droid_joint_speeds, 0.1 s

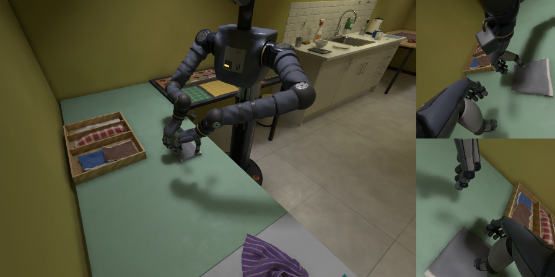R joints 41 16 -57 96 20 -98 71, 518 -47 75, -21 6 -97, 94 -27 -22, 59, tips 15 10 124, 21 84 125, 4 84 125, -13 84 121, -27 86 109. L joints 82 39 -100 89 97 -36 -25, 583 92 146, 8 -3 -100, -40 92 -6, 56, tips 15 -12 125, 21 -82 125, 4 -83 126, -13 -83 122, -27 -85 109. Torso joints 757. Base. Camera 1058 568 732, -63 -48 -61, -62 78 2

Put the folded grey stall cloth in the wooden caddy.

[-0.20, 0.03, -0.24, 0.43, -0.42, -0.18, 0.38, 0.38, 0.000, 0.000, 0.000, 0.000, 0.000, 0.000, 0.000, 0.000, 0.000, 0.000, 0.000, 0.000, 0.000, 0.000, 0.000, -0.01, 0.00, -0.01, 0.00, -0.01, 0.02, 0.00, 0.42, 0.000, 0.000, 0.000, 0.000, 0.000, 0.000, 0.000, 0.000, 0.000, 0.000, 0.000, 0.000, 0.000, 0.000, 0.000, 0.010, 0.000, 0.000, 0.00]
